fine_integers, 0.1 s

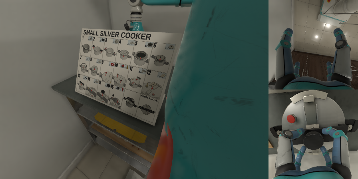R 401 -581 162, 0 1 -100, 70 -71 0, 66, tips 0 -39 123, 39 0 123, 0 40 123, -39 0 123. L 302 298 148, 0 0 -100, -50 -87 0, 126, tips 0 73 123, 73 0 123, 0 -73 123, -73 0 123. Base. Head -60 38. Camera 119 -75 296, 39 -68 -62, -87 -50 0
40143,-58062,16246,-29022,-11890,-37,6560,0,-3945,12330,3930,0,12289,0,3955,12298,-3922,0,12291,30161,29764,14767,-30326,8113,9,12610,0,7271,12312,7278,0,12309,0,-7279,12308,-7277,0,12310,0,0,0,-10463,6624

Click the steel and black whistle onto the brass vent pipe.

40107,-58128,17220,-29027,-11891,-32,6549,0,-3942,12336,4027,0,12288,0,3989,12300,-3952,0,12292,30146,29772,14765,-30327,8113,12,12610,0,7274,12311,7281,0,12308,0,-7281,12308,-7279,0,12308,1,0,5,-10435,6627
